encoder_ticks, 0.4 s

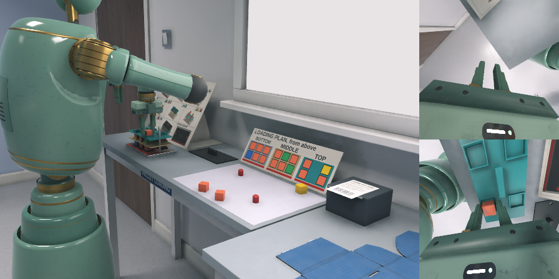R joints 83 16 -89 119 112 -117 50, 352 -13 91, 0 0 -100, 100 1 0, 31. L joints 96 84 -88 121 121 -105 20, 403 401 156, 1 0 -100, -77 -64 -1, 20. Torso joints 254. Base. Camera -283 -1366 441, 55 80 -25, 83 -56 0
2987,2231,1039,3399,3318,717,2619,31,3138,3005,1052,3421,3425,849,2275,20,254,0,0,2048

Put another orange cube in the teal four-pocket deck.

3039,2269,1079,3435,3397,694,2607,31,3137,3004,1051,3421,3423,850,2275,20,255,0,0,2048
